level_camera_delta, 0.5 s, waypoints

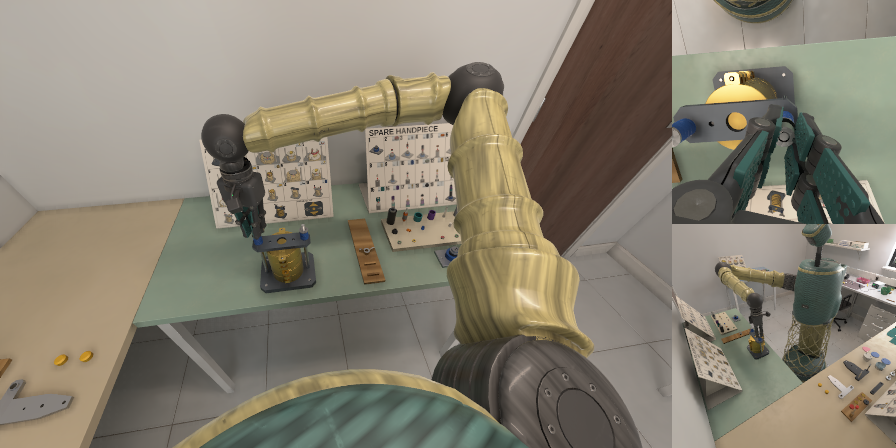R -204 463 470, 1 100 -1, -97 1 22, 15. Base. Head -33 44. Camera 1449, 0 69 72, 100 0 0

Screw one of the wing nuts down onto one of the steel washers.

R500503501501555499543 B500500500 E501500
